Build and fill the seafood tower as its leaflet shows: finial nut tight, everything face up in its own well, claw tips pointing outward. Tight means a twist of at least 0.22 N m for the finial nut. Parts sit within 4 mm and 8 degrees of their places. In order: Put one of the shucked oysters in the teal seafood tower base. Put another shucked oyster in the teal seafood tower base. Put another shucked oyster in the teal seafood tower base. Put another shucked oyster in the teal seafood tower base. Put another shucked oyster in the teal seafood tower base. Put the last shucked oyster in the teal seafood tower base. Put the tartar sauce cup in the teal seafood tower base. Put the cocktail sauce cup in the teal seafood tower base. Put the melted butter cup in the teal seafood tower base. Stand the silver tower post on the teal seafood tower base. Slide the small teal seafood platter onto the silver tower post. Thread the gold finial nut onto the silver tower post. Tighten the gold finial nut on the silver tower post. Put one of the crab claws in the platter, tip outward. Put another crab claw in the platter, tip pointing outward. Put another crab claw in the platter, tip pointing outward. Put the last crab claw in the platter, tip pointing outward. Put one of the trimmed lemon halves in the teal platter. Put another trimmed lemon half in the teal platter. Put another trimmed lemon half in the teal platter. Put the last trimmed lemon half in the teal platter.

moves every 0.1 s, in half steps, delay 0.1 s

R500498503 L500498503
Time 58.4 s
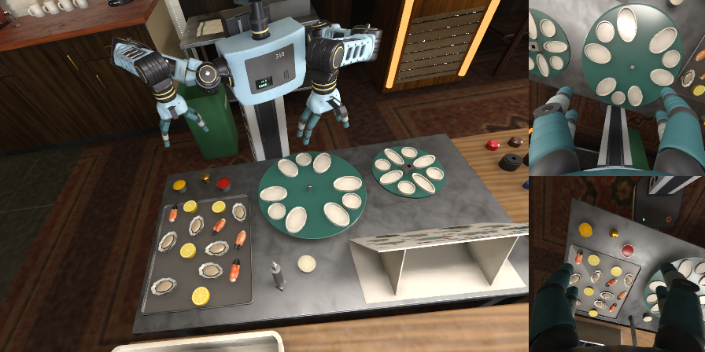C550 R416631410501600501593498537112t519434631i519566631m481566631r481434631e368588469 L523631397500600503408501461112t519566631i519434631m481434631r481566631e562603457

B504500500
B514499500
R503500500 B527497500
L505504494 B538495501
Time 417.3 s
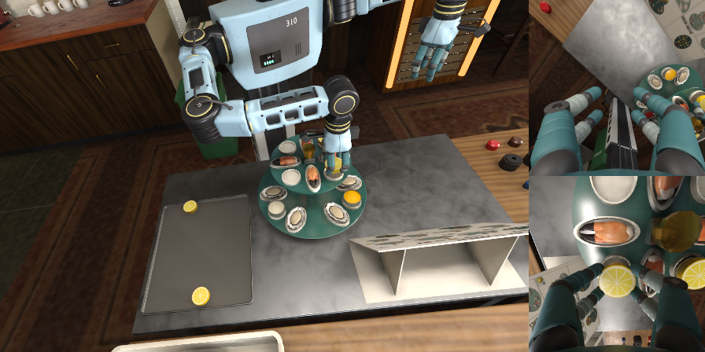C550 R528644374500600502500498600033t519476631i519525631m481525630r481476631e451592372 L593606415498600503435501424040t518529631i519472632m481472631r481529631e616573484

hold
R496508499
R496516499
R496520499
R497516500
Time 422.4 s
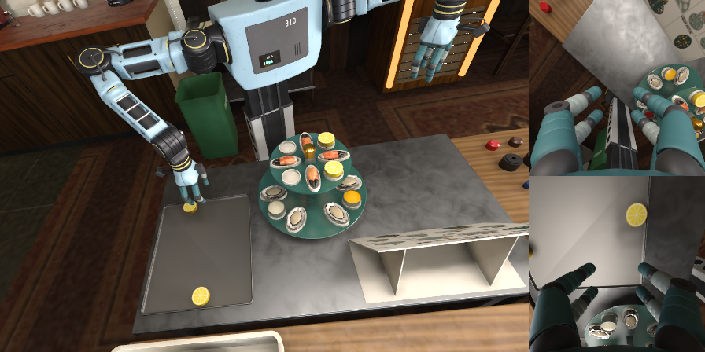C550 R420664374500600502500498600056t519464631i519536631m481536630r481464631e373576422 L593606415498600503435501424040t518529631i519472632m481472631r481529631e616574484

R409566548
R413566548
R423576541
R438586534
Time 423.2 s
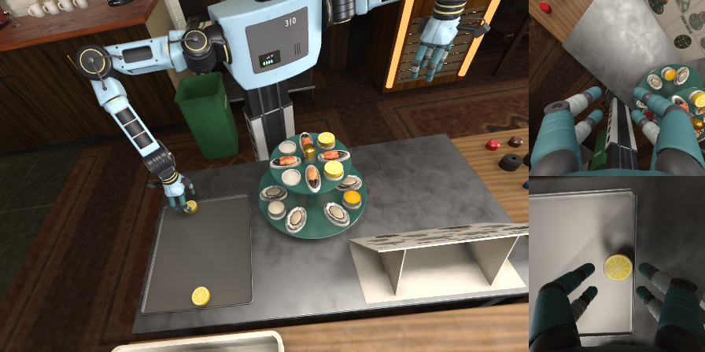C550 R398691385500600502500498600057t519463631i519537631m481536630r481464631e372575425 L593606415498600503435501424040t518529631i519472632m481472631r481529631e616573484

R499542504
R499528504
R499514502
hold
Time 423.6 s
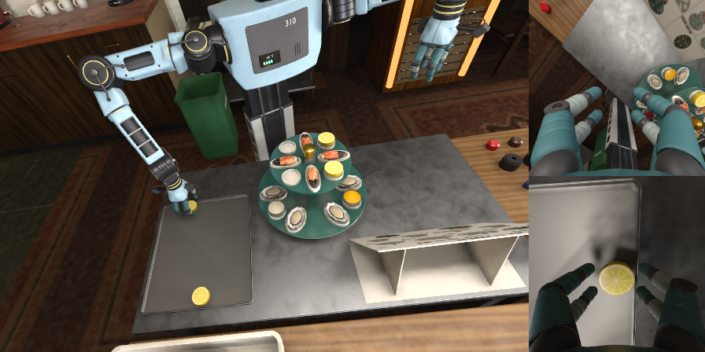C550 R397698386500600502500498600057t519463631i519537631m481536630r481464631e373579420 L593606415498600503435501424040t518529631i519472632m481472631r481529631e616573484

hold
Rt500505500i500495500m500495500r500505500
hold
Rt500505500i500495500
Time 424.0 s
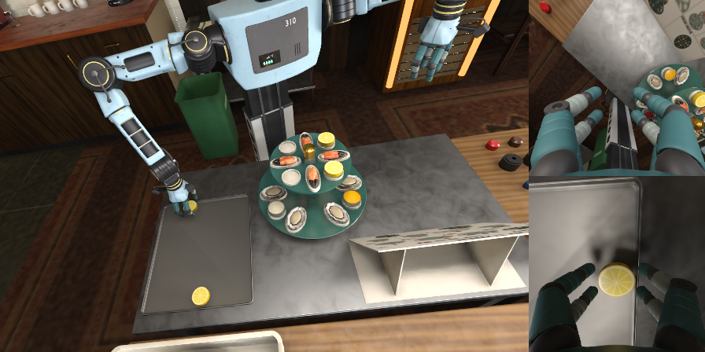C550 R397699386500600502500498600054t519465631i519535631m481535630r481465631e373579419 L593606415498600503435501424040t518529631i519472632m481472631r481529631e616573484

Rt500505500i500495500m500495500r500505500
Rt500505500i500495500r500505500
Rt500505500i500495500m500496500r500505500
Rt500505500i500495500m500496500r500505500
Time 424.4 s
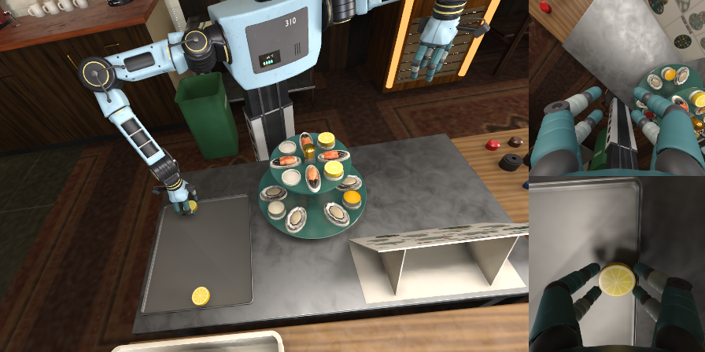C550 R398699386500600502500498600042t519471631i519530631m481530630r481471631e373579419 L593606415498600503435501424040t518529631i519472632m481472631r481529631e616573484

Rt500505500i500495500m500496500r500505500
Rt500505500i500495500m500496500r500505500
Rt500501500i500497500m500498500r500503500
Rt500504499i500492498m500492499r500507498
Rt500507497i500487496m500487497r500512496
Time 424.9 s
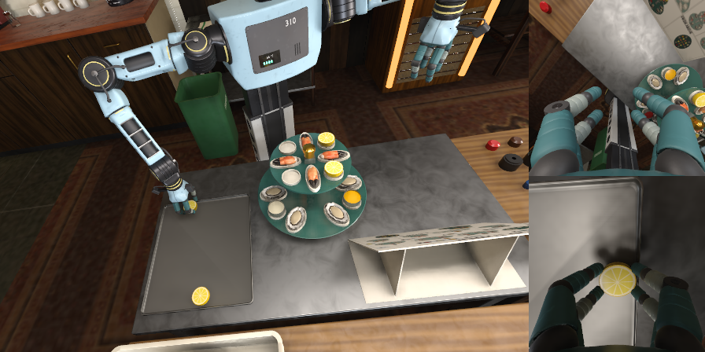C550 R397699386500600502500498600036t519475631i519527631m481528631r481474631e373579419 L593606415498600503435501424040t518529631i519472632m481472631r481529631e616573484

Rt500508497i500487496m500487497r500513496
hold
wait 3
R503500502
hold
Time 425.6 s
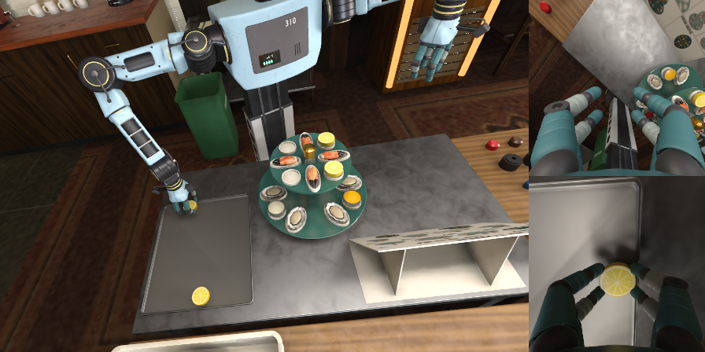C550 R397699386500600502500498600032t519476630i519525631m481526631r481475630e373579419 L593606415498600503435501424040t518529631i519472632m481472631r481529631e616573484

R503498502
hold
hold
hold
R500490503
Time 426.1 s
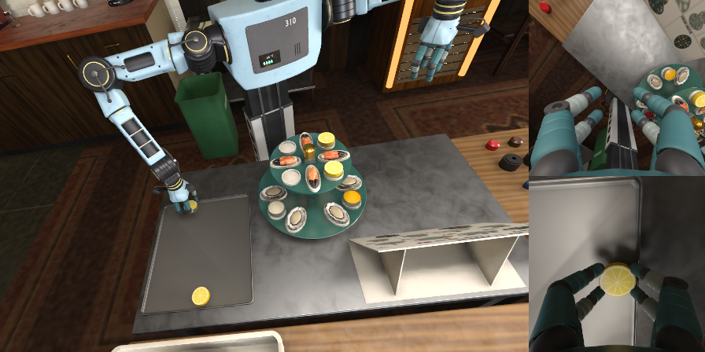C550 R398699386500600502500498600032t519476630i519525631m481526631r481475630e373579419 L593606415498600503435501424040t518529631i519472632m481472631r481529631e616573484

R500480503
R502460501
R506444499e491478540
R519426491
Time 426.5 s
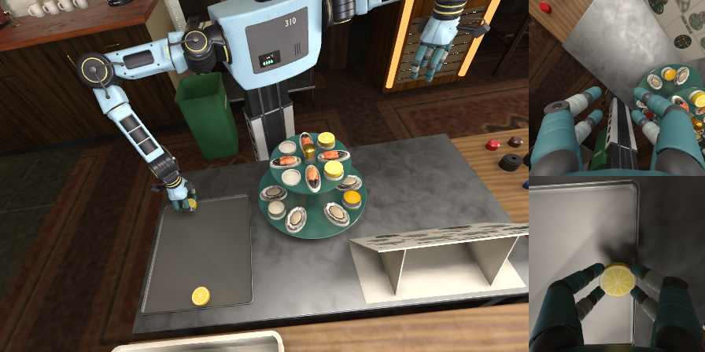C550 R398695386500600502500498600032t519476630i519525631m481526631r481475630e373578421 L593606415498600503435501424040t518529631i519472632m481472631r481529631e616573484

R536416484
R558416475
R572418468
R583422464
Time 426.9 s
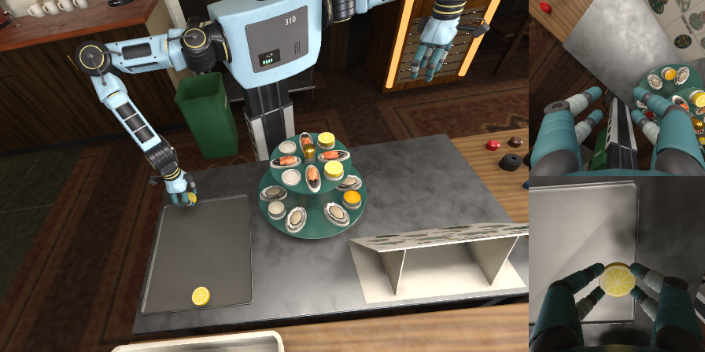C550 R405681383500600501500499600032t519476630i519525631m481526631r481475630e372574427 L593606415498600503435501424040t518529631i519472632m481472631r481529631e616573484

R589422463
R589424466
R588422467t499506499m500487496
R589422469
